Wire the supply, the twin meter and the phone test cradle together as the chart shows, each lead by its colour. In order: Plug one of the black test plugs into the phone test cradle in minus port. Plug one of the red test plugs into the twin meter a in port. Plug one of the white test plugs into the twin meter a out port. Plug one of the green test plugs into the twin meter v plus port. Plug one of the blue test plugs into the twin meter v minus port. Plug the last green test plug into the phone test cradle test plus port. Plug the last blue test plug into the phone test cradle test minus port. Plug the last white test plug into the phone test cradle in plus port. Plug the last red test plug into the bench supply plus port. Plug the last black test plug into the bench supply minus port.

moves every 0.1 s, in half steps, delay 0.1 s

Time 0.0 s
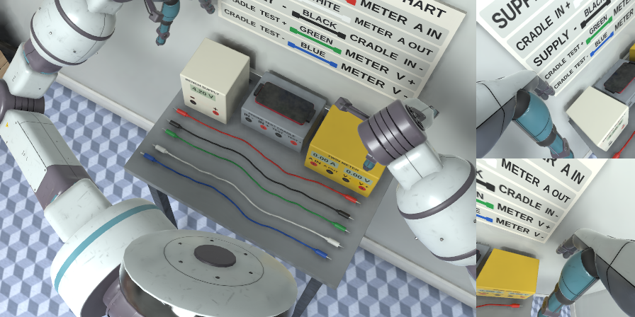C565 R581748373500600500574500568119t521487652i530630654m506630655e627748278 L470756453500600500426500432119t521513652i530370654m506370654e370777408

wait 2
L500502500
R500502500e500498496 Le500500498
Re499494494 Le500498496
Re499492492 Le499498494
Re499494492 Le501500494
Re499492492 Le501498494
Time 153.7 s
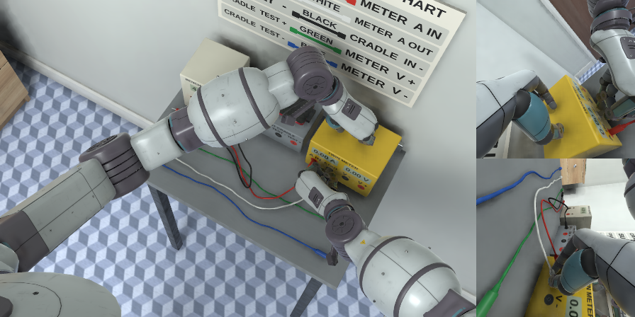C565 R556809380540562567416495555000t523546653i525571655m508556578e603707252 L568785396514596523412501548019t521468652i522412654m509446591e438761364

hold
R514506517
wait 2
R509506513
R507506509 L498528504
R505506506
R504506504
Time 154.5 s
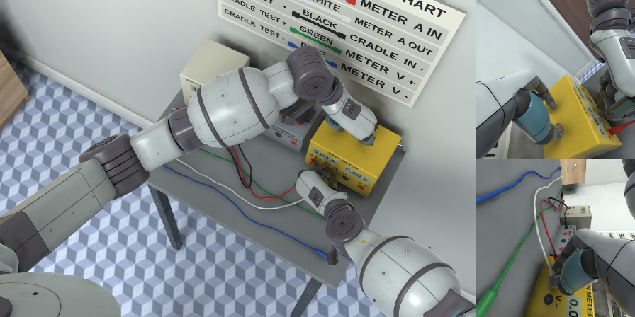C565 R556809380540562567416495555000t523546653i525571655m508556578e603707252 L568785396514596523412501548019t521468652i522412654m509446591e438761364

R502506500
R500506498
Rt501513496i502486495 L498526504
R500504500t501515495i502484494
Rt502516494i502483493
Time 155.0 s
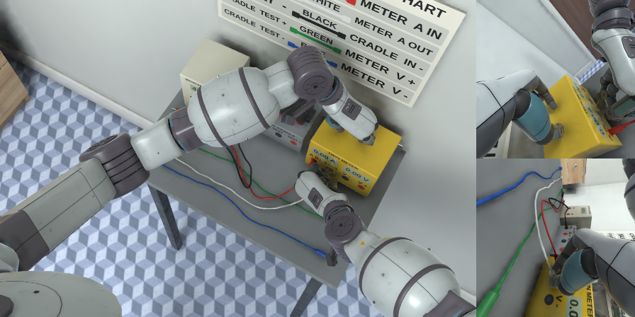C565 R556809380541562567416495555000t522546653i525571655m508556578e603708251 L568785396514596523412501548019t521468652i522412654m509446591e438761364

hold
L498524504
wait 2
Rt501508497i501491497
Rt499500500i500499500
Rt500499500i500501500
hold
Rt501500500i500500499
Rt501499500i500501500
Rt501498500i500502500
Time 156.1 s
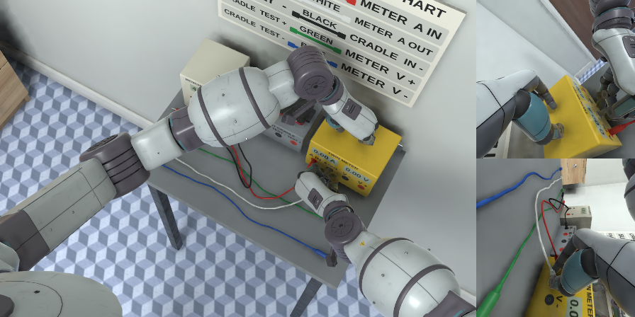C565 R555809380541562567416495555001t521543653i524574655m508556578e603708251 L568785396514596523412501548019t521468652i522412654m509446591e438761364

Rt501497500i500502500
Rt500499500
Rt500498500m500499506
Ri500501500m500499505
Rm500500507
Rm500500504
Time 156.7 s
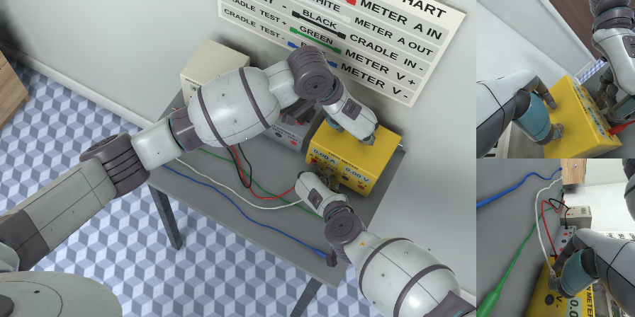C565 R555809380541562567416495555005t522540653i524576654m509555584e603708251 L568785396514596523412501548019t521468652i522412654m509446591e438761364

Rm500497506
Ri499501501m500499506
R500494498t499499501m500499504e500486502
R497480492m500501503
R495468488500502500500m500501502
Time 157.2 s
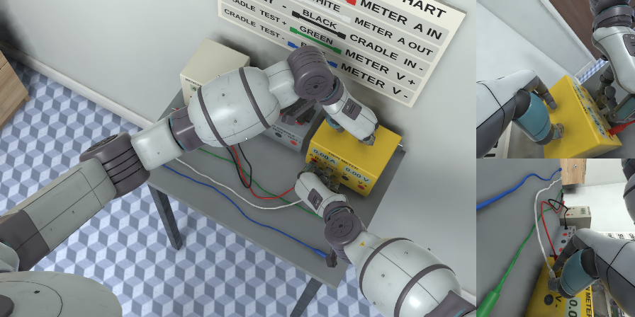C565 R555807379541562567416495555006t521539653i523577656m509553591e604705251 L568785396514596523412501548019t521469652i522412654m509446591e438761363

R493472487500508500500i500500499
R494476484500514500500
R500478482502516498500e505494485
R506480477504518498500
R509482473504520498500
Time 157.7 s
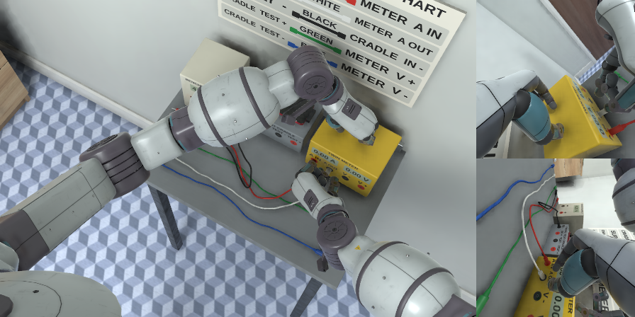C565 R554800373549560563423495564006t521539654i524577655m509555593e605701247 L568785396514596523412501548019t521468652i522412654m509446591e438761364

R512482475504522496500
R512490475502524496500e501510486
R510498477502524498500e500528484
R510500481502526498500
R508506481500528498500
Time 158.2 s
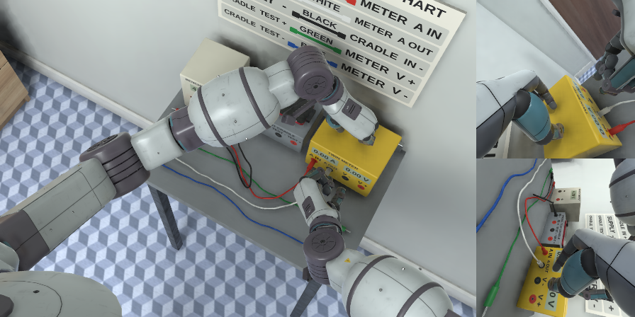C565 R558797365563558552439495579006t521539654i524577655m509555593e605705244 L568785396514596523412501548019t521469652i522412654m509446591e438762364

R509502487500528498500
R507508485500528500500
R511508487500530498500
R511508487500532498500
R511510487500532498500
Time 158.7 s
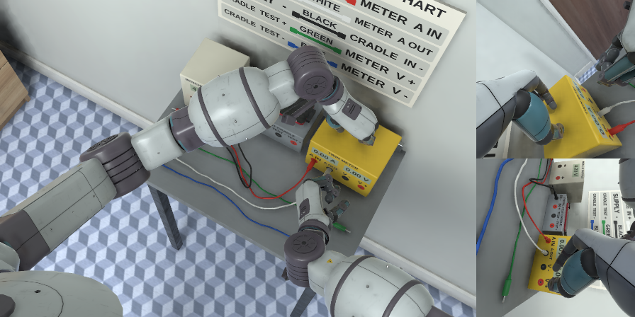C565 R561797360575557533462495592006t521539654i524577655m509555593e604710249 L568785396514596523412501548019t521469652i522412654m509446591e438762364

R509512487500532498500
R509514489500532498500
R507514491500532498500e484524540
R507514493500532498500
R506514495500530498500
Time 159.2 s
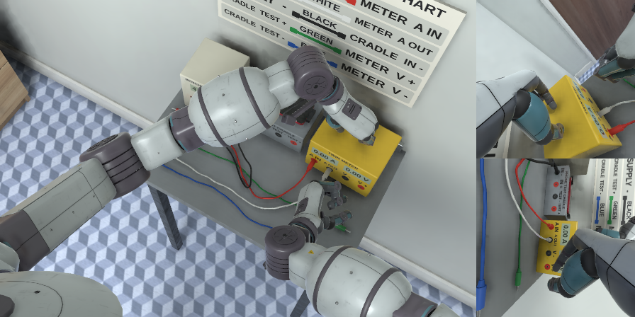C565 R563800356582557511490495599006t521539654i524577655m509555593e600717257 L568785396514596523412501548019t521469652i522412654m509446591e438761363

R505518493500530500500e484526540
R506516497500528500500 L496526504
R502514502500528498500
R500514502500526498500
R498516502500526498500 L498524504
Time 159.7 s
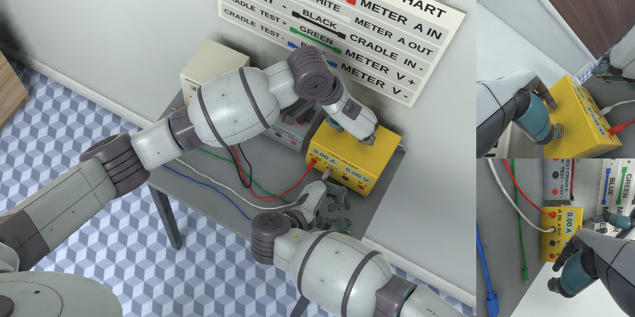C565 R564804353582556490516495599006t521539654i524577655m509555593e596724266 L568785396514596523412501548019t521468652i522412654m509446591e438761364

R498516502498524498500
R498520502498522496500
R498522502500522496500e478516538
R498522502500520498500e480508540
R498522504498518498500
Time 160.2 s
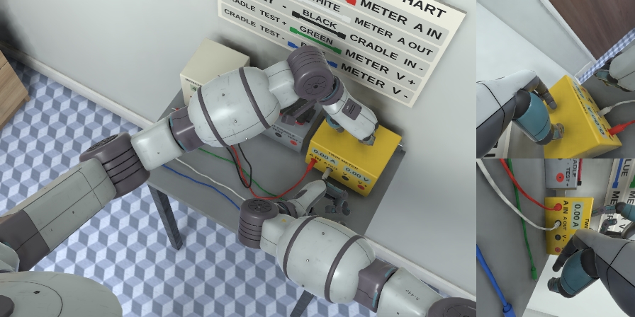C565 R563808352579555473536495593006t521539654i524577655m509555593e590729275 L568785396514596523412501548019t521469652i522412654m509446591e438761364

R500526502498518498500
R498524504500518498500
R496522504500518498500
R496516504498512498500
R500510502498506500500
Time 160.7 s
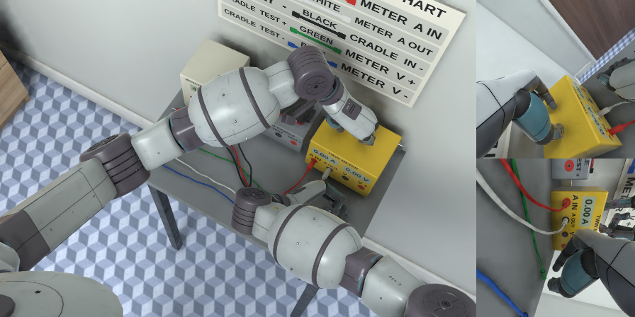C565 R562813352575553460550495587006t521539654i524577655m509555593e585736280 L568785396514596523412501548019t521469652i522412654m509446591e438762364

hold
hold
R500504502
R500506502500498500500
R500510502
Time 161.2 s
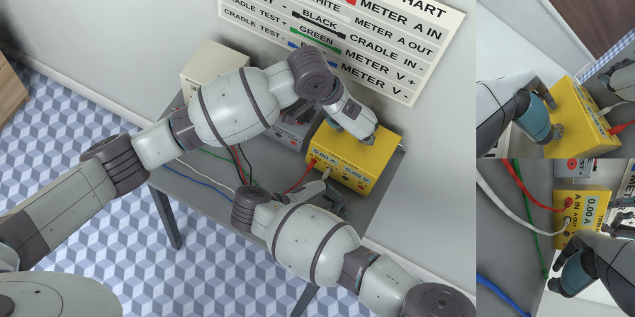C565 R562814352575553460550495586006t521539654i524577655m509555593e585736280 L568785396514596523412501548019t521469652i522412654m509446591e438761364

R502510500500498500500
R500510500
R500512500
R502512502
R502510502
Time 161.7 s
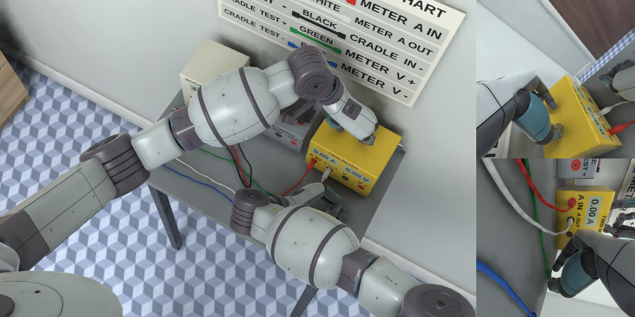C565 R562816351575553460549495587006t521539654i524577655m509555593e584737280 L568785396514596523412501548019t521469652i522412654m509446591e438762364

R502508502
R502510502e498496502
R502510502
R502508502
R500510500500498500500
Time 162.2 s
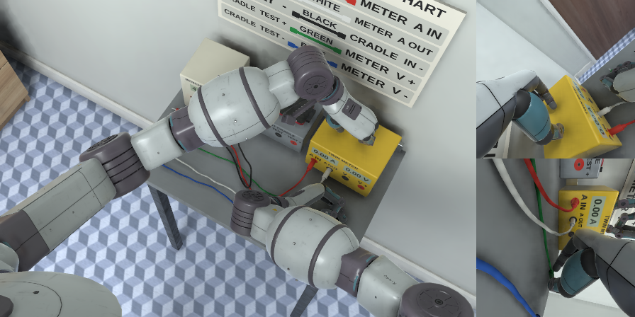C565 R562818351575553460549495587006t521539654i524577655m509555593e584737281 L568785396514596523412501548019t521469652i522412654m509446591e438761363

R500508502 L498526504
R502510502500500500500t501500500
R502512502
R502502502t502500500
Rt503500500i500500501
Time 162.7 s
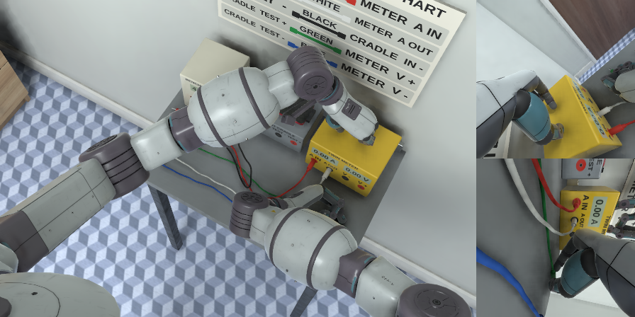C565 R562818351576553461549494587006t520539653i523578655m509555593e583738281 L568785396514596523412501548019t521469652i522412654m509446591e438761363

hold
Ri500499500
hold
Rt503500500
hold
R502506504
hold
R502506502
Rt502503500i500498500
Rt501506500i500495500
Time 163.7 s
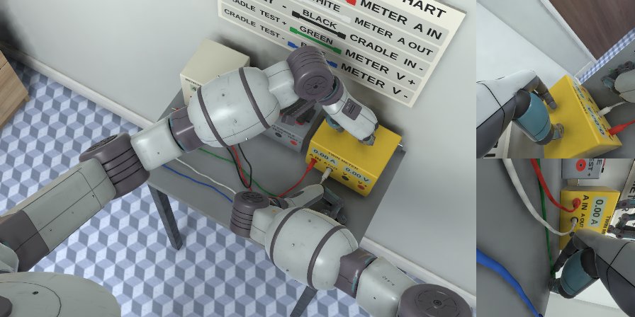C565 R562818351575553461549495587006t520539653i524576655m509555593e584738280 L568785396514596523412501548020t521469652i522412654m509446591e438761363

R502508502i501495500
Rt501506500i501493500
Rt501505500i501492500
Rt500505500i501491499
Rt501503499i501493498
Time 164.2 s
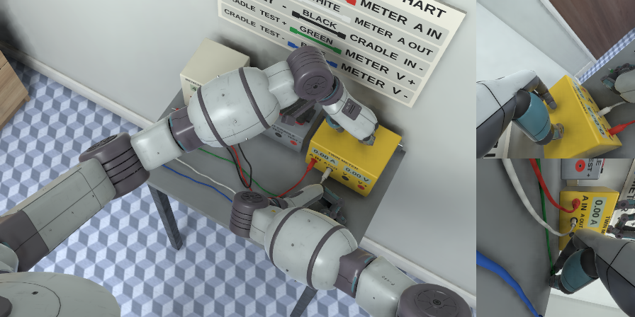C565 R562818351576553461549494587000t520545654i524573657m509555593e583738281 L568785396514596523412501548019t521469652i522412654m509446591e438761363

Rt502506497i502491496m500500497
Rt502507497i502489496m500499496
R502508500t501508498i502488496m500500496
Rm500500496
R502502502500500500500m500500496
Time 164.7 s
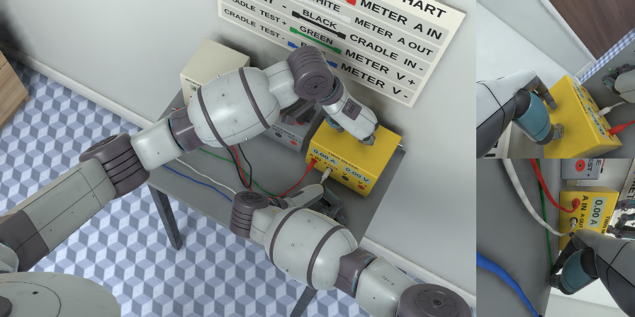C565 R562818351576553461549494587000t521547653i524573656m509554588e583738281 L568785396514596523412501548020t521469652i522412654m509446591e438761363

R502498502
R502494500498500502500m500500496
R502490500t501506498i501491498m500500496 L496524504
R502490502t501504499i501493499m500501497
Rm500500501
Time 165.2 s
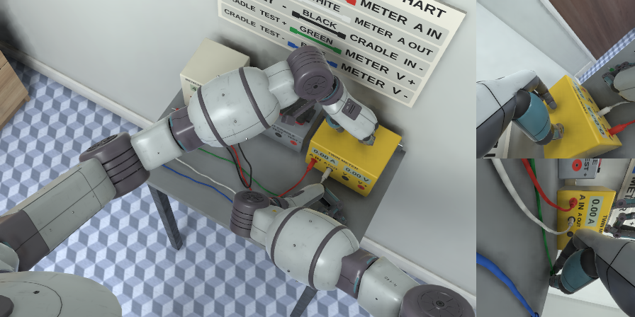C565 R562815351575553461549494587000t521545654i524571656m509555582e584737280 L568785396514596523412501548019t521469652i522412654m509446591e438761364

R500500502t501506499
Ri501494498m500500502
hold
R500502502
R500490504498494500500
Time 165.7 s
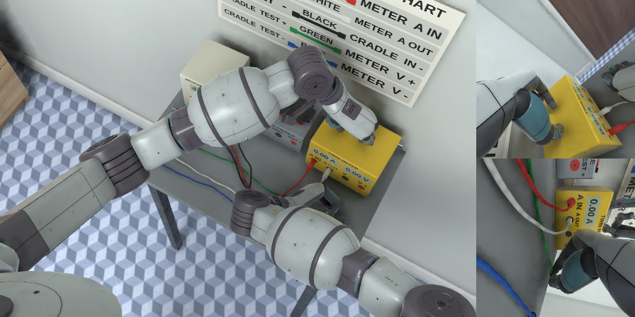C565 R562815351575553461549494587000t521545654i524571656m509555584e584737280 L568785396514596523412501548019t521469652i522412654m509446591e438761364

R501480506498488500500
R501478506500484500500
R502484504500484500500
R504492504500484500500
R504498504500484502500e515478488 L498526504
